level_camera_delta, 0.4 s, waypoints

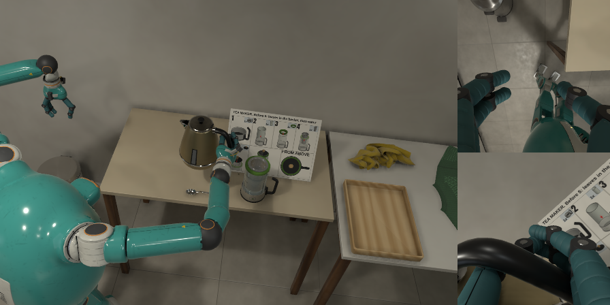R 92 1149 1193, 17 0 99, 75 64 -13, 0, tips 0 4 141, 12 3 144, -12 6 144. L -602 1140 1258, 0 100 -2, 98 0 -19, 55, tips 0 37 146, 12 -36 147, -12 -35 146. Base. Camera 1469, 5 72 69, 100 -7 0

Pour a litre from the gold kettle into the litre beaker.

R465546531499523504500t500518488i500483490m500484492 L499500499500501500499t500500500i500500500m500500500 B500500500
